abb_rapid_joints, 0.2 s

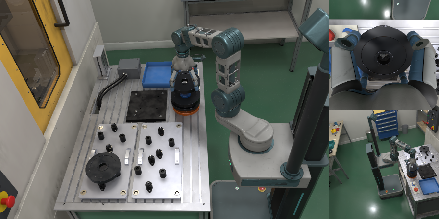R joints 43 4 -3 118 0 66 -93, 382 -331 184, 0 0 -100, 69 72 0, 153, tips 0 -88 157, 87 0 159, 0 85 158, -86 0 158. Torso joints 590. Base. Camera 304 899 1203, 11 -70 -70, -99 -7 -9
MoveAbsJ [43.3,3.9,-3.3,117.7,-0.2,65.7,-93.1], vmax, fine, tool0;
g_MoveTo 153.4;
Set_thumb [0.0,-87.9,157.2];
Set_index [86.7,0.0,158.6];
Set_middle [0.0,84.5,158.5];
Set_ring [-86.0,0.0,158.0];
Set_torso [590.1];
Set_base [0.0,0.0,0.0];

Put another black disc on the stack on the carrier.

MoveAbsJ [43.5,3.9,-3.1,118.2,-0.1,65.0,-93.3], vmax, fine, tool0;
g_MoveTo 138.8;
Set_thumb [-1.0,-47.9,161.2];
Set_index [32.7,-4.0,160.6];
Set_middle [-3.0,29.5,158.5];
Set_ring [-27.1,-4.0,158.0];
